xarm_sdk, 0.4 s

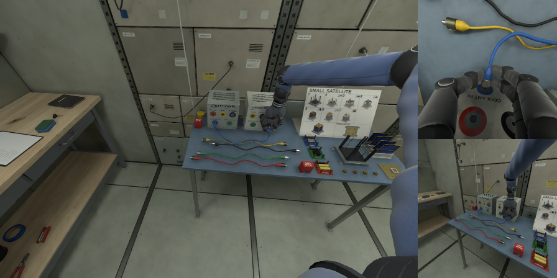R 877 -527 62, 6 -1 -100, 12 99 -1, 12, tips 0 -18 176, 15 16 177, -15 18 178. Base. Camera 136 -24 756, 71 -11 -70, -16 -99 -1
arm.set_servo_cartesian([877.4, -526.8, 61.9, -179.6, 3.6, 172.9])
arm.set_gripper_position(68)
arm.move_thumb(0.0, -17.6, 176.0)
arm.move_index(15.2, 15.8, 177.4)
arm.move_middle(-15.2, 18.3, 178.2)
base.move(0.0, 0.0, 0.0)

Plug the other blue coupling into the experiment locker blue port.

arm.set_servo_cartesian([883.2, -528.8, 61.2, -179.6, 3.7, 172.9])
arm.set_gripper_position(0)
arm.move_thumb(0.0, -0.6, 168.5)
arm.move_index(15.2, 4.4, 172.8)
arm.move_middle(-15.2, 2.7, 172.3)
